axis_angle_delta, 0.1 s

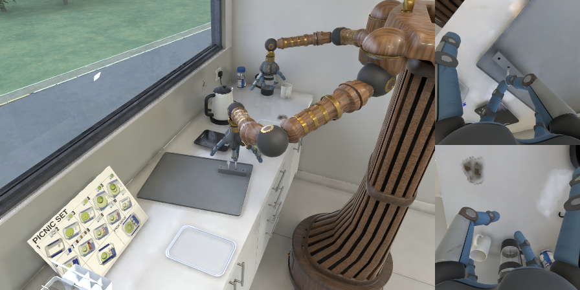R 695 -538 168, -1 2 -100, 85 -53 -2, 53, tips 0 -37 179, 146 0 158, 0 36 179, -146 0 157. L 620 236 112, 1 -7 -100, -18 98 -7, 0, tips 0 8 178, 125 0 172, 0 -10 179, -126 0 172. Base. Camera 151 1445 1102, 35 -74 -57, -91 -42 -2

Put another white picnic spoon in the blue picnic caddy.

right position: 0.0 0.0 0.0; gripper: 5.3; thumb: 0.0 0.0 0.0; index: 0.1 0.0 0.0; middle: 0.0 0.0 0.0; ring: 0.0 0.0 0.0
left position: -0.1 0.0 0.1; thumb: 0.0 -0.9 -0.5; index: -0.9 0.0 0.4; middle: 0.0 1.4 -0.8; ring: 0.3 0.0 0.1
base: 0.0 0.0 0.0
